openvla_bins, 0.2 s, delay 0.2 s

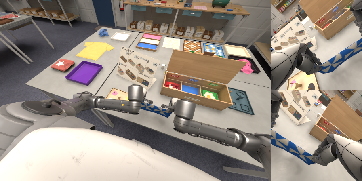R 235 133 630, -4 65 76, 37 -69 62, 0, tips 16 38 135, 22 53 135, 7 54 137, -11 51 132. L 47 74 674, -3 65 76, -37 70 -62, 0, tips 17 -41 135, 25 -55 136, 6 -53 136, -11 -51 132. Base. Head 20 54. Camera 741, 0 -58 -82

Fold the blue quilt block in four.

128 128 128 128 128 128 1 128 128 128 128 128 128 128 128 128 128 128 128 128 128 128 128 128 128 0 128 128 128 128 128 128 128 128 128 128 128 128 128 128 128 128 128
